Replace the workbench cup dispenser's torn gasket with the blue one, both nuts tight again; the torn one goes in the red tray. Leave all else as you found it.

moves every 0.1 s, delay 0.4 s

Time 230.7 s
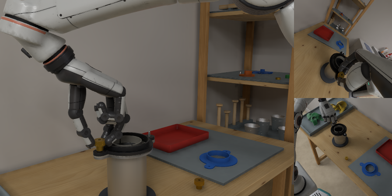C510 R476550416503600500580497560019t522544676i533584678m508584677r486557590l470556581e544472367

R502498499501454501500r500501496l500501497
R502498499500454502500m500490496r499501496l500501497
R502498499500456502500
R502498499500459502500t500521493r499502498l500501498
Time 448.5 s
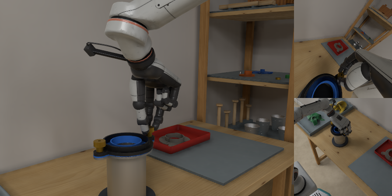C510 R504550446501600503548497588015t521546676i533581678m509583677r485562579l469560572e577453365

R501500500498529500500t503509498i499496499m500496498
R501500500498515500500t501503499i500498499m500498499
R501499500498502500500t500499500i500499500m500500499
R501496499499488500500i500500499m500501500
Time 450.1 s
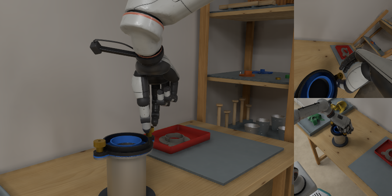C510 R502548447503600502505498600035t521538677i533594678m509594678r486559588l469556579e584451362

R502499501500477502500r500499502l500500502
R502498501500480502500l500499502
R502499500500482501500r500499501
R501499501500483501500
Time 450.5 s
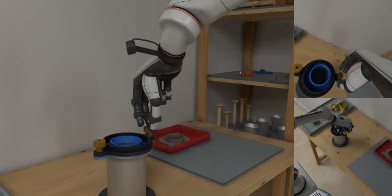C510 R500548448501600502452499588035t521538677i533594678m509594678r486559592l470556582e596449356

R501499501500483501500
R501499501499483501500
R501499500499483501500
R501499500499481501500
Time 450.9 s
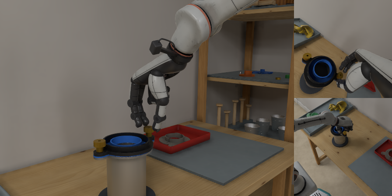C510 R499548447500600503428498570035t521538677i533594678m509594678r486557594l469555585e599448355

R501499500499480501500
R501499501499478501500
R501499501499474501500
R500499501499472501500
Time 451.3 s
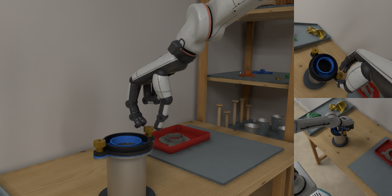C510 R498548447499600503413498549035t521538677i533594678m509594678r486557594l469555585e598448357

R500499501499467501500
R500499501499463500500
R500501501498457500500
R500503501498453500500
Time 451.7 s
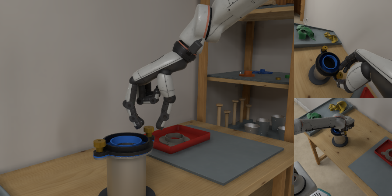C510 R497548446498600503401498515035t521538677i533594678m509594678r486557594l469555585e595449362

R500504501498451500500
R500505501498451499500
R500505500498455499500t500505500i500494500m500495500
R500503499497464499500
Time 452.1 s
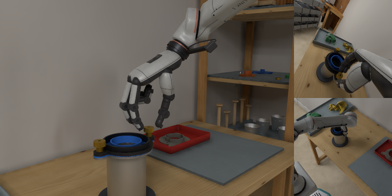C510 R495548444497600502410498457035t521538677i533594678m509594678r486557594l469555585e587453376

R500501499498477498500t500505500i500494500m500495500
R500500499498490498500t500504500i500494500m500495500
R501500499t500504500i500497500m500495500
Rt500499500i500499499m500499500
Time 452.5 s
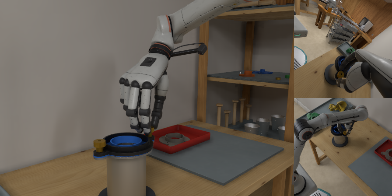C510 R496550441496600500457498410029t521541677i533591679m509591678r486557594l469555585e573464393

R501500500500500500500t501504499i500496499m500499499r500500499l501500499
Rt501509497i499494498m500496498r500500496l501501497
Rt501511497i499493498l501501496
R501499500500506500500m500495498r500500496l501501496
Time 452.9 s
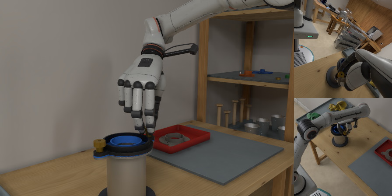C510 R497550440498600498471497404021t521544677i533586679m509586678r486557594l469555585e568468397

R501498500500517500500r500500496l501501496
R502498499500530500500r500500496
R502498499501542501500r500501496l500501497
R502498498501549501500r500501496l500501497
R502498498501550501500
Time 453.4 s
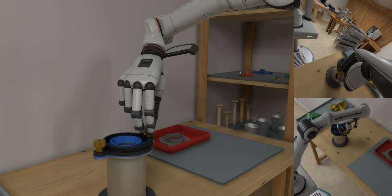C510 R496551440498600498468497405019t521546676i534585678m509586678r486557590l470556581e569468397

R502498499501548502500t502510498r499501496l500501497
R501498498502545502500
R501498498502540501500
R501498498502535501500t501508498i499495499r500502498l500501499
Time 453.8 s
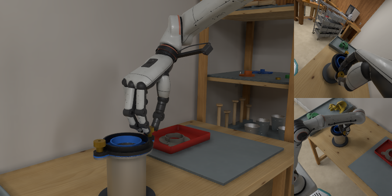C510 R495551443499600499422498438019t521545676i534585678m509586678r486558584l470558576e580458386

R501499498502530501500
R501499498502526501500
R501499498502523500500
R500499499502520500500
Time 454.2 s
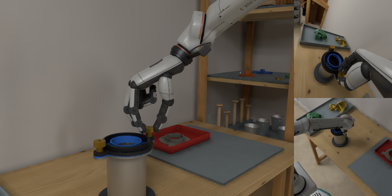C510 R496551446499600500400499499016t521547676i534584678m509584677r486559581l470559573e590451369

R500499499501519500500
R500499499501518500500
R500499499501517500500
R501499499501516499500
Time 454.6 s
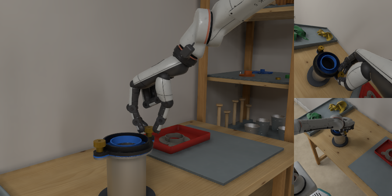C510 R497551447498600501408498539018t520546676i534585679m509586678r486561579l469560572e596449359

R501499499501516499500t504510498
R500499499501516499500
R501499499500517500500
R501499499500521500500
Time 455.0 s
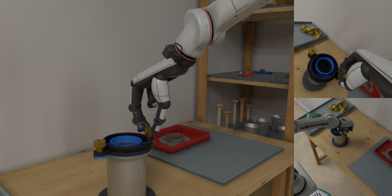C510 R498550447498600502422497563019t520545676i534585678m509586678r486561579l469560572e598448356

R500499499501523499500
R500499499501528499500
R500499500500535499500
R499499500500541499500
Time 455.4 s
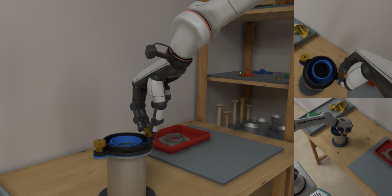C510 R500550448499600502440498580019t520546677i534585679m509586678r486561579l469560572e598448355

R499499500501544498500
R499499500500547498500
R500500500500548499500t502510497i499493498m500494498
R501501501499549499500
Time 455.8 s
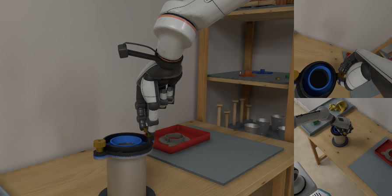C510 R502550447500600502478498598019t520546677i534585679m509586678r486561579l469560572e593449358

R501501500499549498500i499496499
R501501500499551498500t505510498
R501501499499547499500m499493498
R501501499498537500500
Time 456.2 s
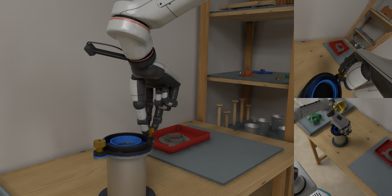C510 R504550446501600502545498589016t520547676i534582678m509586678r486561579l469560573e575454366

R502501498498524500500t502506499i499498500m500496499
R502500498t498500500i500499500m500499500
R501500498499503499500t498499500i500500499m500501500
R501500499t499498499i500501499m500501499
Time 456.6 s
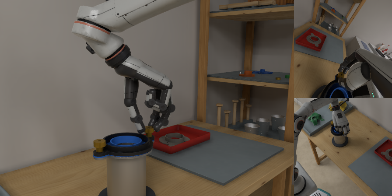C510 R504550443502600501593497537018t518546677i534582678m509587679r486561579l469560573e556465377

Rt500498499i500502499m500502499
Rt500497500i500502500m500503500
Rt502493500i500511500m500508500r500498505l501497503
Rt503493501i500514500l500498504
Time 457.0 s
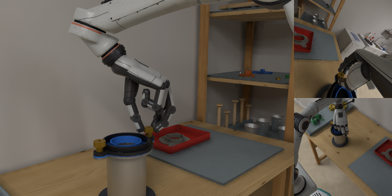C510 R504550442503600500599497517020t517544677i535584679m509588679r486561579l469560573e552469382

Rt504496500i499509500r500497509l501497508
Ri499502500r500499508l501499507
Ri499498500r500499507l501499506
Rr500500503
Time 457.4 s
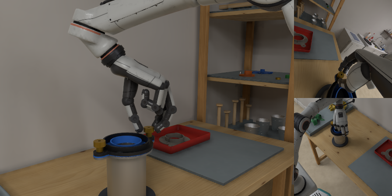C510 R504550441503600499599497516029t517541676i535589678m509593678r486560581l469559573e552470382

R502493499500497502500r500500502l501500502
R502484499499491504500
R502471499499485504500r500500501
R502462499500479502500
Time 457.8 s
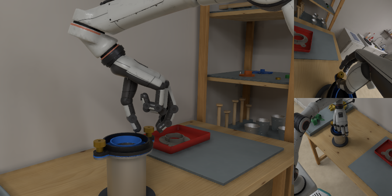C510 R504550441503600499599497516039t521537676i534597678m509597678r486557591l469556582e552470382

R506458495500472501500
R513459488500467500500
R519467482501466500500t501494500i500506500m500506499
R524477477501466500500t501488500i500512500m500511499
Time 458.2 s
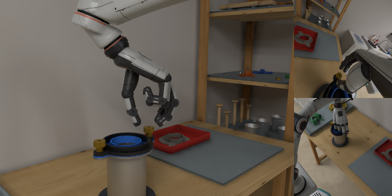C510 R504544442499600498596501529039t521537676i534597678m509597678r486557593l470556584e557465379

R525486476500470500500t500486500i500514500m500514500
R524490477500474500500
R520493481501480500500
R515495485500485500500
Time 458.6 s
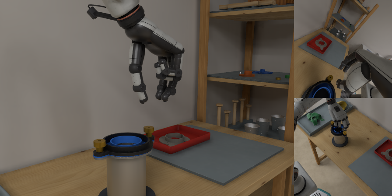C510 R508528440500600498572502569042t521535676i534598678m509598678r486557593l470556584e574454366

R509496491500491500500
R504498496500496500500
hold
hold
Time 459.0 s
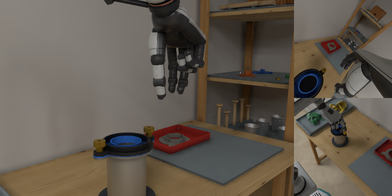C510 R517523432500600498540501592069t521522676i534612678m509612678r486557593l470556584e597448355

hold
hold
hold
R502499501
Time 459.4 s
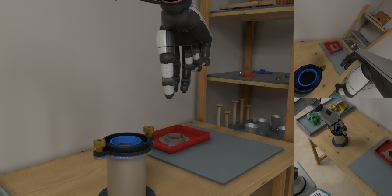C510 R519522430501600499531501595070t521521676i534612678m509612678r486557593l470556584e603448352

hold
hold
hold
hold
hold
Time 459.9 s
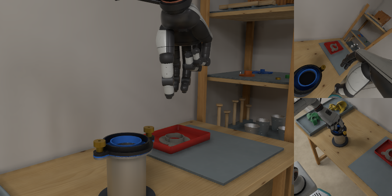C510 R519522430501600499531501595070t521521676i534612678m509612678r486557593l470556584e602448352

hold
hold
hold
hold
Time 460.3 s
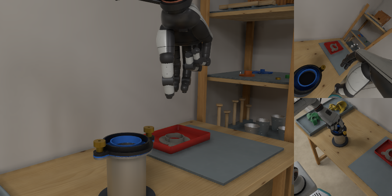C510 R519522430501600499531501595070t521521676i534612678m509612678r486557593l470556584e602448352

hold
hold
hold
hold
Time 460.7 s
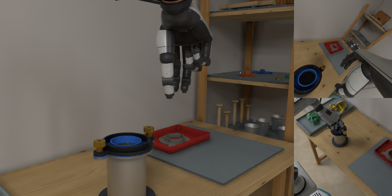C510 R519522430501600499531501595070t521521676i534612678m509612678r486557593l470556584e602448352

done
